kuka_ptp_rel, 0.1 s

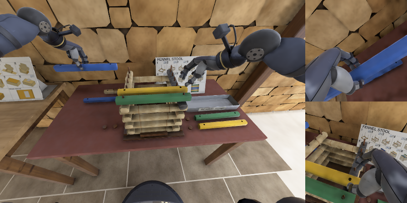R joints 115 63 -94 119 93 -55 67, 502 -147 327, -3 52 -85, 100 6 0, 41, tips 15 19 124, 23 75 125, 6 75 126, -10 40 66, -21 39 60. L joints 119 53 -106 79 87 -68 31, 649 356 321, 0 0 -100, -100 -6 0, 28, tips 15 -24 124, 23 -68 125, 6 -68 125, -11 -43 56, -22 -42 51. Torso joints 605. Base. Head -1 45. Camera 132 -1 568, 71 -1 -71, -2 -100 0

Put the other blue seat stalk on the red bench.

R: PTP_REL {A1 0.21, A2 -0.09, A3 0.15, A4 -0.19, A5 0.32, A6 -0.25, A7 -0.12}
R: GRIP(41.2)
L: PTP_REL {A1 -1.53, A2 0.90, A3 -1.29, A4 0.56, A5 -0.66, A6 2.70, A7 0.16}
L: GRIP(13.9)
SET_torso({t1 -2.3})
